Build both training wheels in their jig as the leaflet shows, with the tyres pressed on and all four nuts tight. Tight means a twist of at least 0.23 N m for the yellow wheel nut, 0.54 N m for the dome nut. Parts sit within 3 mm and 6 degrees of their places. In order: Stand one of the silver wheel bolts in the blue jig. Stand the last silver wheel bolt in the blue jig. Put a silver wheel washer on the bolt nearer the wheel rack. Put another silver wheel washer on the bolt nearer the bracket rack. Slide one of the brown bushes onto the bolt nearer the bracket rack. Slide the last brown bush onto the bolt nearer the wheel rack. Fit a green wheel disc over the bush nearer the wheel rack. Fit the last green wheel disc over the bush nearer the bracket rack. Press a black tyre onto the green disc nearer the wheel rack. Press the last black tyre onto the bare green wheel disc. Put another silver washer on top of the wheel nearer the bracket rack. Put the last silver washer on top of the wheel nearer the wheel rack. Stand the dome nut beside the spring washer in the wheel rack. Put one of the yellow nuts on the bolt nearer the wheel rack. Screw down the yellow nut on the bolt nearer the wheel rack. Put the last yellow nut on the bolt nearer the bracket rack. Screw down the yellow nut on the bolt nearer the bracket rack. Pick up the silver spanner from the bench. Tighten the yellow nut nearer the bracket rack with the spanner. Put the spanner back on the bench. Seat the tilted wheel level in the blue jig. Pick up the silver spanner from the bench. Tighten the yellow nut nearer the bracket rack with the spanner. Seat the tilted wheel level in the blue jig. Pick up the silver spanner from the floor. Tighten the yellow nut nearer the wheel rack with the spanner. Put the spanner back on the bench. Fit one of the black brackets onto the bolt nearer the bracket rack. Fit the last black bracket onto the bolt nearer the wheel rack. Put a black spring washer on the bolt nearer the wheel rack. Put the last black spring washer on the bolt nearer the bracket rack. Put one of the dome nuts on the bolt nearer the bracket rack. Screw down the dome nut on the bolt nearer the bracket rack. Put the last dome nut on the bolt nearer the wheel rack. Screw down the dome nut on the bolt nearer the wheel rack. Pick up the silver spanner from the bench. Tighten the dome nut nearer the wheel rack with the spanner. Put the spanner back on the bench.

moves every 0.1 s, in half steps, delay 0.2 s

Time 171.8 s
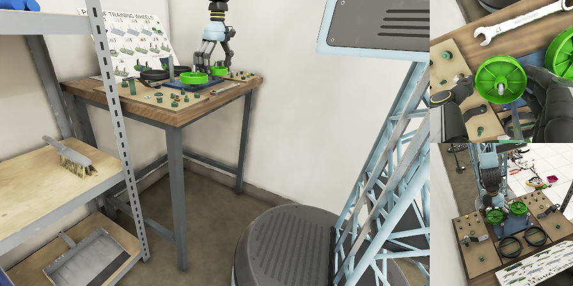C529 R504536489500600500418500443100t500437676i530552678m500560678r470553679e549369446

hold
hold
hold
Rt500511500i500496499m500490499r500495499
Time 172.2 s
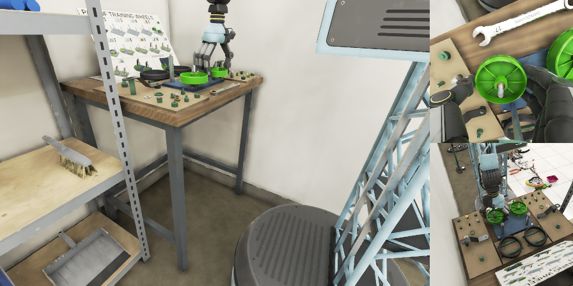C529 R504537489500600500418500443100t500436676i530552678m500560678r470553678e548369446

Rt500504500i500498500m500496500r500498500
Rt500499500i500501500m500501500r500501500
hold
Ri500501500m500501500r500501500
Rt500499500i500502500m500501500r500501500
Rt500498500i500503500m500503500r500503500
Rt500494500i500509500m500507500r500509500
Rt500492500i500514500m500509500r500513500
Rt500491500i500515500m500511500r500514500
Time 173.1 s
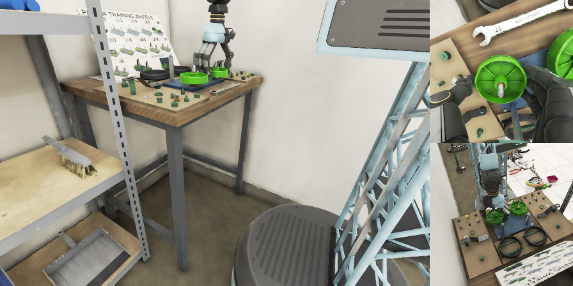C529 R504537489500600500418500443106t500434676i530555678m500563678r470556679e548369446

Rt500490500i500514500m500511500r500513500
Ri500510500m500508500r500510500
Rt500496500m500504500
Rm500501500
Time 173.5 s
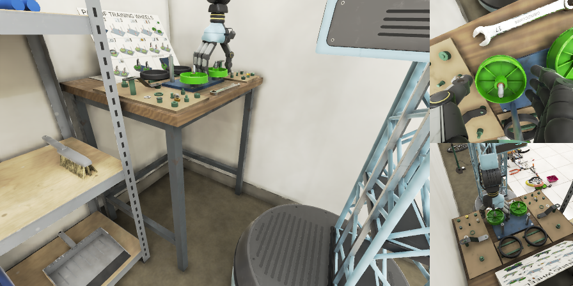C529 R504537489500600500418500443129t500424676i530572679m500576678r470572679e548369446

Ri500501499m500498500r500501499
hold
hold
hold
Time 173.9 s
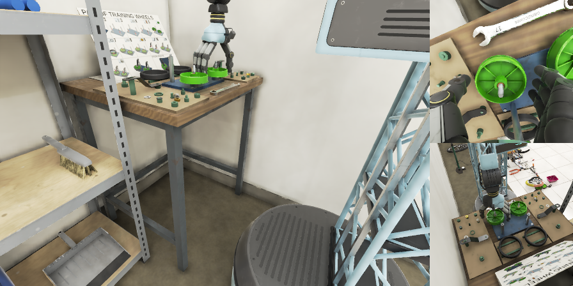C529 R504537489500600500418500443132t500421676i530576678m500576678r470576678e548369446

R500480500
R500460500
R500448500
R498448500
R490436498498504500500
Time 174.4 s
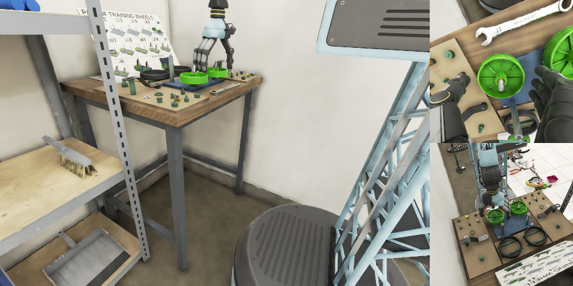C529 R504530489499600500418500443132t500421676i530576678m500576678r470576678e551365443

R478424496500508500500t500499500i500502500m500502500r500502500
R463434492500510500500
R449458492500510498500t500499500
R444474495498510498500t500498500i500502500m500502500r500502500
